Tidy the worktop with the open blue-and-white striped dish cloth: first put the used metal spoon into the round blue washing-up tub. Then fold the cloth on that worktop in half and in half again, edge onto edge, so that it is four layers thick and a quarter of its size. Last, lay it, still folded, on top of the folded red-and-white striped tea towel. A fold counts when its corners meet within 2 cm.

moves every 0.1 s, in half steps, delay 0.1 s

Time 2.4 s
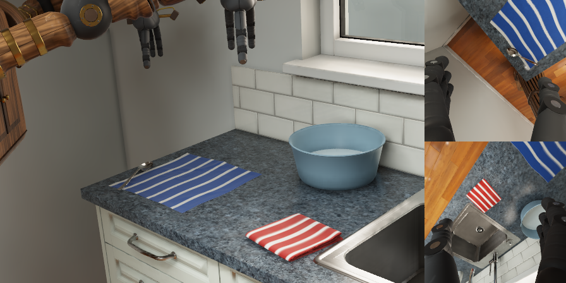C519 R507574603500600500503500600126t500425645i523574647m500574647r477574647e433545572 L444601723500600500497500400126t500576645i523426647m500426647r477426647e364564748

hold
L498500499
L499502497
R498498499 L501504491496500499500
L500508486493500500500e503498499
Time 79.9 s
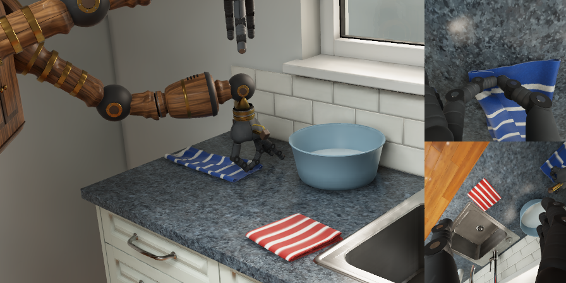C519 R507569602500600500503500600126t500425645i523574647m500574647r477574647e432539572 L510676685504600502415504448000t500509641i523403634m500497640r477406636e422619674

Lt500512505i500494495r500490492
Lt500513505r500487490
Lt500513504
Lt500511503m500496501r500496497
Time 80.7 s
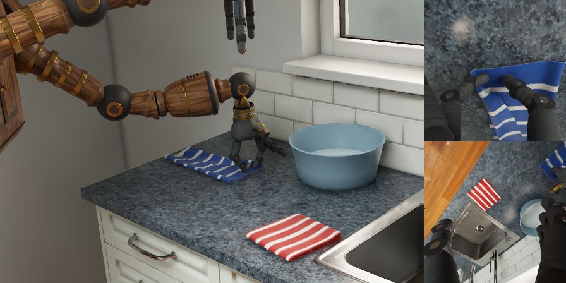C519 R507569602500600500503500600126t500425645i523574647m500574647r477574647e432539572 L510675685504600502415505448020t500520645i523398629m500483647r477398630e423619674

hold
hold
L500480500t500505502
L496460502
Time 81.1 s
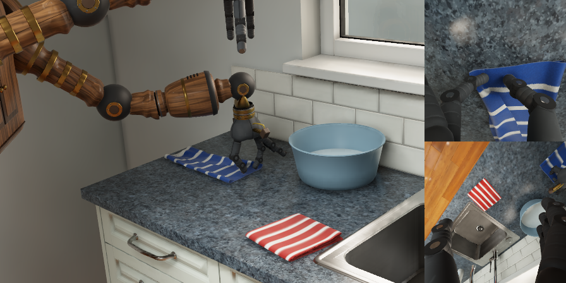C519 R507569602500600500503500600126t500425645i523574647m500574647r477574647e432539572 L510675685504600502415504448022t500522646i523398629m500483647r477398629e423619674

L482446512500496500500t500498500
L460446526497492501500t500495498
L439458543496488499500t500494498
L420472557496486499500
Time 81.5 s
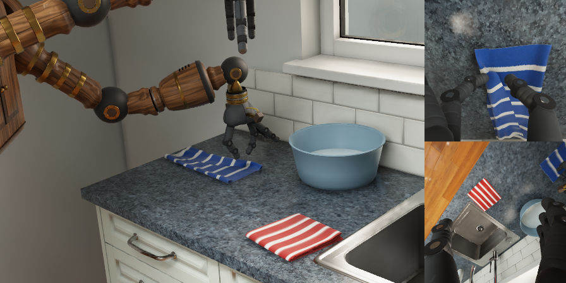C519 R508569602500600500503500600126t500425645i523574647m500574647r477574647e432539572 L504664689504600501417504444022t500522646i523397629m500482647r477397629e419621678

L413478564494486498500
L413480564494486498500
L416486564496486502500
L419494563498490503500
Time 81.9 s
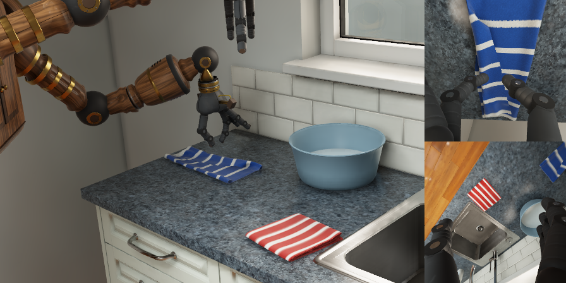C519 R507569603500600500503500600126t500425645i523574647m500574647r477574647e432539572 L485659703506600498423504436019t500520645i523397629m500482647r477397629e403628696

L421500563499494504500
L423504561502496508500
L423506561502496508500
L429506558500496507500
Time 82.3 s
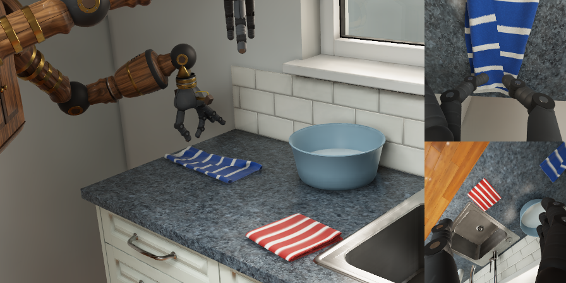C519 R507569603500600500503500600126t500425645i523574647m500574647r477574647e432539572 L468659716502600499426501432019t500519645i523397629m500482647r477397629e386625714

L457502536
L486500510
L500500500502500501500
hold
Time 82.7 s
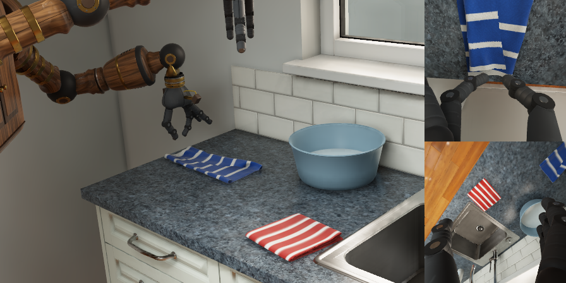C519 R507569603500600500503500600126t500425645i523574647m500574647r477574647e432539572 L460660723500600500427500431019t500519645i523397629m500482647r477397629e376618725

hold
L496508492501486498500t500495500m500505500
L490518486502472497500t500496499m500506498r500501501
L490520483505468496500t500489496i500503502m500517493r500504504
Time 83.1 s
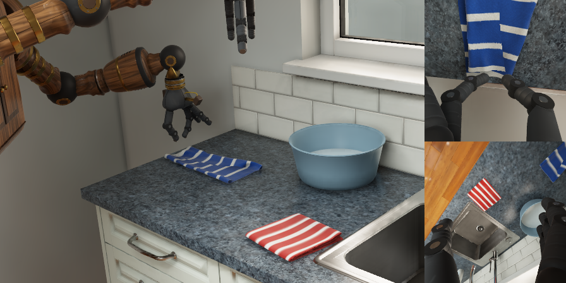C519 R508569603500600500503500600126t500425645i523574647m500574647r477574647e432539572 L460661722500600501433501426016t500518645i523397629m500484647r477397629e376619724

L492520483505470496500t500497499i500500499m500504499r500501500
L494528484502474497500t500491497i500502501m500512496r500503502
L495532489502482497500t500501502i500498498m500494504r500498498
L496530495501490498500t500497499i500500501m500503499r500499500
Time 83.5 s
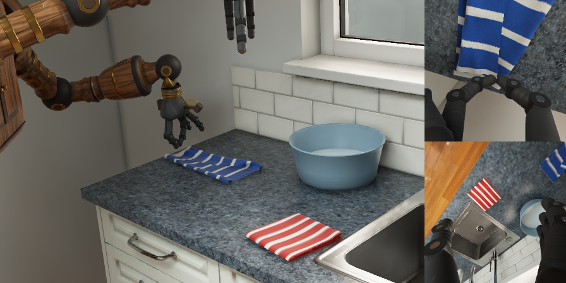C519 R508569602500600500503500600126t500425645i523574647m500574647r477574647e432539572 L458667718503600504450505413000t500511643i523399630m500495643r477401631e373623722

L498526499t500503502i500499499m500493503r500497498
L500514500i500499500
hold
hold
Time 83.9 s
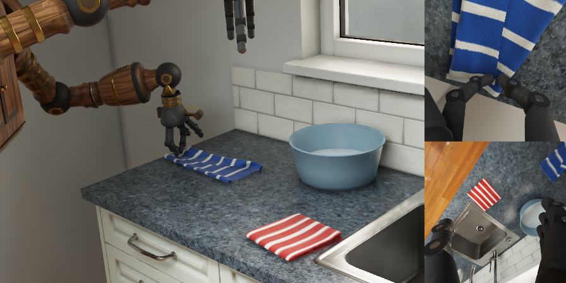C519 R507569603500600500503500600126t500425645i523574647m500574647r477574647e432539572 L458672718503600504453505412005t500512644i523398629m500490646r477397629e372625720

hold
L500500500502500501500
L500502500
L501504498
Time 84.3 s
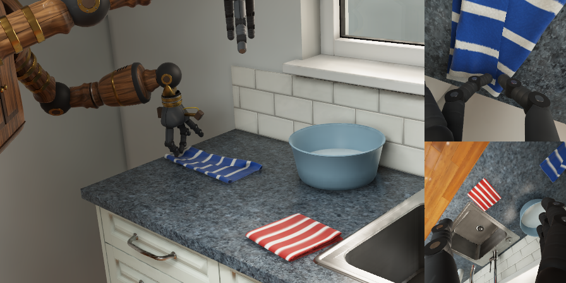C519 R507569603500600500503500600126t500425645i523574647m500574647r477574647e432539572 L458672718502600505453505412007t500513645i523397629m500488647r477397629e372626719

L500506500
L498506499
L498506499
L500506500
